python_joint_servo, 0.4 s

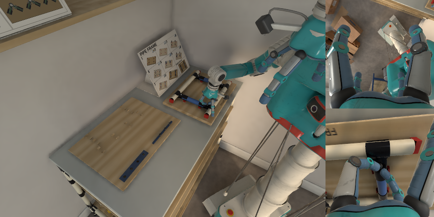R joints -33 36 19 132 41 -100 23, 168 -480 855, 3 -6 -100, 94 -34 5, 6, tips 0 -9 111, 96 0 108, 0 11 113, -96 0 109. L joints 132 19 -76 41 -57 115 -31, 417 -17 1390, 0 0 -100, 0 -100 0, 126, tips 0 73 123, 73 0 123, 0 -73 123, -73 0 123. Torso joints 524. Base. Camera 770 129 1616, -33 -64 -70, -89 45 0
right.servo_j([-0.575, 0.631, 0.331, 2.310, 0.709, -1.746, 0.393])
right.gripper.move(0.006)
right.move_thumb(0.000, -0.009, 0.111)
right.move_index(0.096, 0.000, 0.108)
right.move_middle(0.000, 0.011, 0.113)
right.move_ring(-0.096, 0.000, 0.109)
left.servo_j([2.304, 0.323, -1.327, 0.723, -0.989, 2.002, -0.535])
left.gripper.move(0.126)
left.move_thumb(0.000, 0.073, 0.123)
left.move_index(0.073, 0.000, 0.123)
left.move_middle(0.000, -0.073, 0.123)
left.move_ring(-0.073, 0.000, 0.123)
torso.move(0.524)
base.move(0.000, 0.000, 0.000)

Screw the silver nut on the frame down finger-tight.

right.servo_j([-0.662, 0.911, 0.222, 2.318, 0.835, -1.535, -0.183])
right.gripper.move(0.005)
right.move_middle(0.000, 0.009, 0.112)
left.servo_j([2.305, 0.321, -1.327, 0.717, -0.990, 2.004, -0.538])
